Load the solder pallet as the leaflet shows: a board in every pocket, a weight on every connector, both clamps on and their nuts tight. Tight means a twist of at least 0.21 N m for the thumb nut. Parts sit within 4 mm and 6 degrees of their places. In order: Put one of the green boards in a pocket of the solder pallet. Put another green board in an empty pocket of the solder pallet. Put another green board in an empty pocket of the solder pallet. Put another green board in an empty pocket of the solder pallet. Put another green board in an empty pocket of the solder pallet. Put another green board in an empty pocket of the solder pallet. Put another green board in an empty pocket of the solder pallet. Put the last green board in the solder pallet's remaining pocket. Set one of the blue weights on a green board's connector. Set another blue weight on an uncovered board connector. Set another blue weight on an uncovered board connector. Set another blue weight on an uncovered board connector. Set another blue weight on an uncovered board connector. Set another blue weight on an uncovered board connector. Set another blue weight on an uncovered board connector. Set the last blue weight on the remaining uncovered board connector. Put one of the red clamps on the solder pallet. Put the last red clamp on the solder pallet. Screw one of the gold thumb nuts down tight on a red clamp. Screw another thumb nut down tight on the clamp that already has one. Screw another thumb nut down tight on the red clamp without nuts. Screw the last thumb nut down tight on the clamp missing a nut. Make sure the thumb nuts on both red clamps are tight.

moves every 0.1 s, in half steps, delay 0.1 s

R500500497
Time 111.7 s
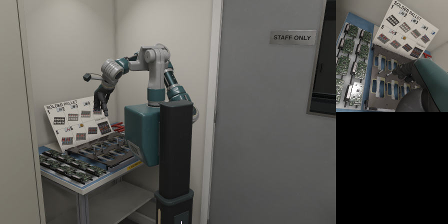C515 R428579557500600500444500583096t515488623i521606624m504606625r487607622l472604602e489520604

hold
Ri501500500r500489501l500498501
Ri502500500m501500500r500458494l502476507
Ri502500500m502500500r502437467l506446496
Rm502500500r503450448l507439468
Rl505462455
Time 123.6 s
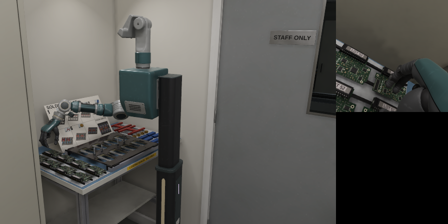C515 R340643615500600499435499424035t515522625i524572625m506571625r490540566l479539559e432605661

R475524513500490500500
R483518507
R491516504501498502500
R492514503
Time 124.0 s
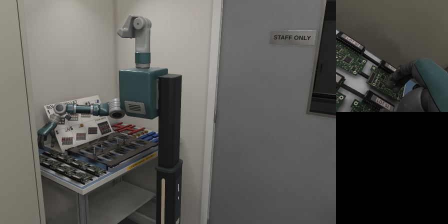C515 R334647618500600499440499420035t515522625i524572625m506571625r490540566l479539559e427602657

R496508501
hold
hold
hold
R503518498t500504500i500497500m500497500
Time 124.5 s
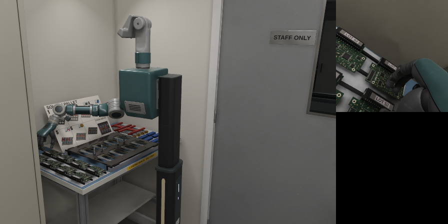C515 R333649618499600499441499420035t515522625i524572625m506571625r490540566l479539559e427602656

R502536496t500506500i500495500m500495500
R502534496i500495500m500495500
R502518496t500505500i500495500m500495500
R502508499500500500500t500505500i500495500m500495500
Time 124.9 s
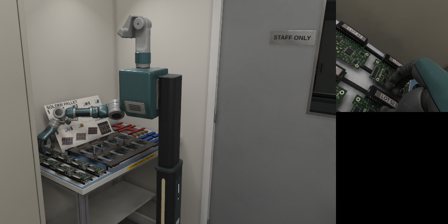C515 R333655618499600499441499420026t515527625i524568625m506567625r490540566l479539559e427603654

R502502499i500495500m500495500
Rt500505500i500495500m500498500
Rt500502499i500499499
Rt500509497i499497498m500496498r500500498
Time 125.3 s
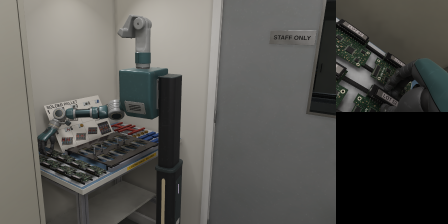C515 R333656618499600499441499420018t515530625i524563626m506563626r490540566l479539559e427603654

Rt501515495i499494498m500493497r500500497l500500498
Rt501518494i498492498m500491496l501500497
Rr500500497
R500490497i499492498r500500497l501501497
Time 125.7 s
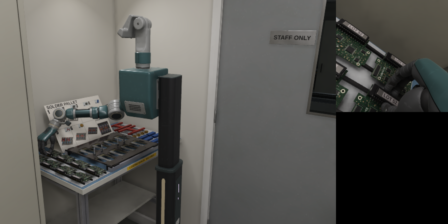C515 R333656618499600499441499420016t515532624i523563625m506563625r490540564l479539557e427603654

R502482496r500500497
R511468492r500500497l500500498
R523462484r500500497l500500498
R544466469
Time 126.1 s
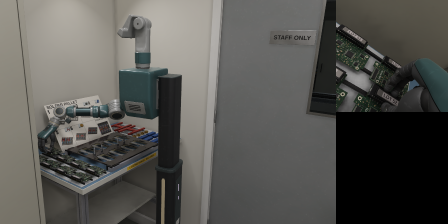C515 R335651617499600499441499420016t515532624i524563625m507563625r491540560l479540554e427603655

R563476458500498500500
R579486459r499501498l500501498
R586490469499498498500
R591494487
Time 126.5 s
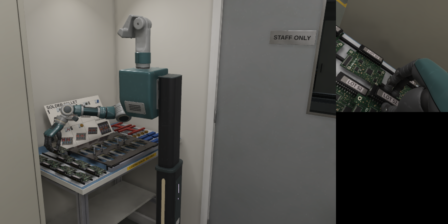C515 R349646610499600499441499419016t515532624i524563625m507563625r490540558l479540552e436608661

R594494505500498497500t502516495r500501499l500501499
R595494521502496499500
R594496529
R587504529499498498500r500502499
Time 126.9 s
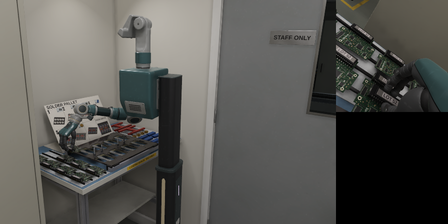C515 R369645613499600500443500418016t516532624i524563625m507562625r490541556l478541551e451613670

R576512527
R550518519
R525520507
R507514500
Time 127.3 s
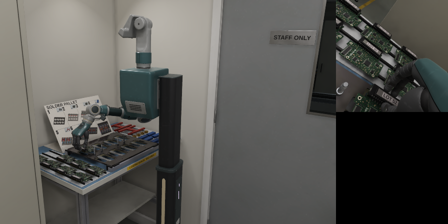C515 R383648618499600499443499418016t516532624i524563625m507562625r490543556l478542551e466614677

hold
R502500499
hold
hold
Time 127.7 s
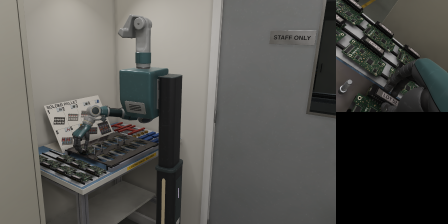C515 R383650618500600499443499418016t516532624i524563625m507562625r490543556l478542551e467614677

hold
R499506498500498500500
R498512501498496501500
R500512500
R502510499
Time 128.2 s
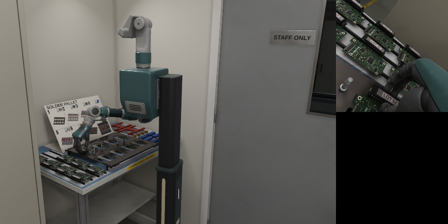C515 R383651619500600499444499417016t516532624i524563625m507562625r490543556l478542551e467614677

R500506497
hold
hold
R500500497t501512497i499494498m499494498
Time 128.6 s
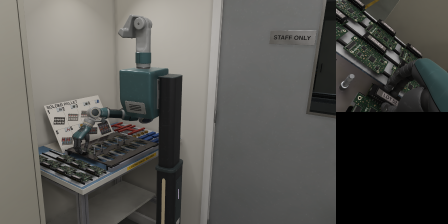C515 R383653619499600498445498417016t516531624i524563625m506563625r490543556l478542551e467615677

R500502497t500504499i500498499m500498499
Rt500499500i500501500m500501500
R502500499t500499500i500502500
Rt500498500i500502500m500502500
R500496497t500498500i500502500m500502500
R502488496t500494500i500505500m500506500r500499501l500499501
R499478496t500493500i500507500m500507500r500499502l501497503
R480472492r500498506l500499504
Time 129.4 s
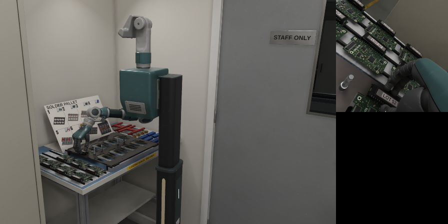C515 R383652619500600498445498417024t515527624i524567625m506567625r490543556l478541551e467614677

R457472484r500499504l500499503
R429480476l500500506
R410490470r500498503
R400494466r500498503
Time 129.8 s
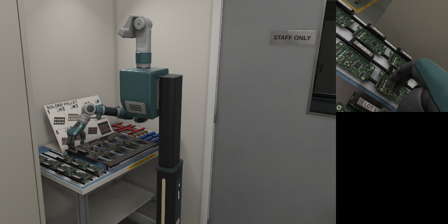C515 R374646616500600498445498417035t515522624i524572625m507572625r490541561l478539556e458613674

R397496465r500499503
R398498467r500500502l501500501
R398498467501502502500
R398498467r500501501
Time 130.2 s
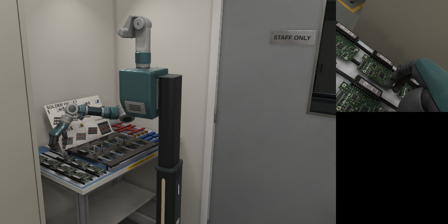C515 R352646609500600498445499416035t515522624i524572625m507572625r490539564l478539559e438609662

R398500467r500501501
R408506470e422440428
R419512472e426426430
R441518483502500503500e442434438
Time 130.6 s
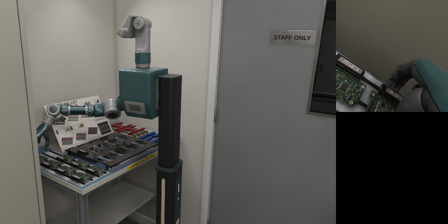C515 R330646602501600498445499417035t515522624i524572625m507572625r490540566l479539560e420598647

R466520490e463454451
R488516496
R497506500
hold
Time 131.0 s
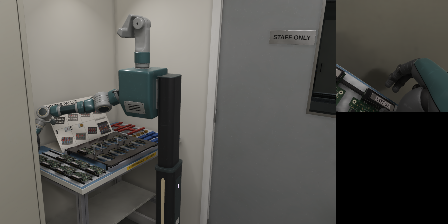C515 R321650599500600499445499417035t515522624i524572625m507572625r490540566l479539560e412588637

hold
hold
hold
R504498499
R506498501
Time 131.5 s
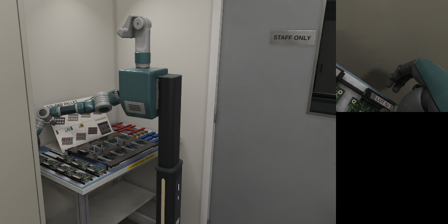C515 R321650599499600499445499417035t515522624i524572625m507572625r490540566l479539560e412588636

hold
hold
R504498499
hold
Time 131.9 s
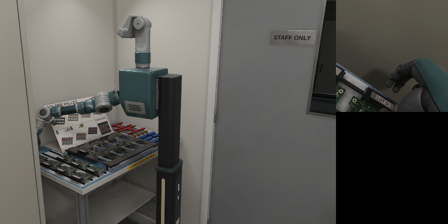C515 R321650600499600499445499417035t515522624i524572625m507572625r490540566l479539560e412589637

R506504498t500504500i499496500m500496500
R507518495t500505500i499495500m500495500
R505528497i500495500m500495500e493492483
R503522498t499504500i500495500m500495500e491488484
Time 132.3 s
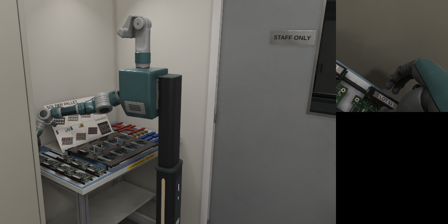C515 R322653599500600499445499417027t516526624i523568625m506568625r490540566l479539560e412589637

R503512500t499504500i500495500m500495500e492492489
Rt500504500i500495500m500495500
Rt500504500i500495500m500495500
Rt500499500i500497500m500500499
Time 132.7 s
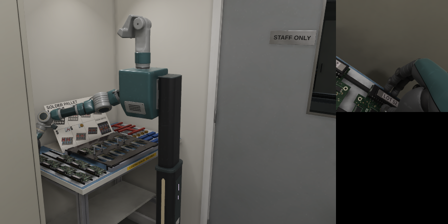C515 R321656599499600499444499417019t515529625i524563626m507563626r490540566l479539560e411588635

Rt501506498i499498499m500497498l500500499
Rt501513496i499496498m499495497r500500497l500500497
Rt502519494i499493497m499492497
Rt502517495r500500497l501500497
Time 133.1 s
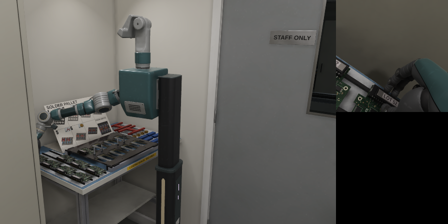C515 R321656599499600499444499417017t515530624i523562625m506562625r490540564l479539558e411588635

R504494499i499492497r500500497l501501498
R503486498l501501498
R506474498t501516495i499492498r500500497l500500498
R515456497e506490550
